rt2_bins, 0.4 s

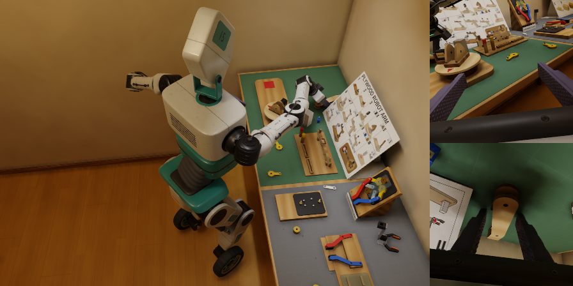R 760 -92 22, 62 -17 -77, 27 96 0, 52. L 323 121 80, 33 -93 -18, -94 -33 0, 128. Base. Camera -521 -830 1407, 37 51 -77, 77 -64 -5

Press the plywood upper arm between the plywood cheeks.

0 128 128 128 128 128 128 230 128 128 128 128 128 128 0 128 128 128
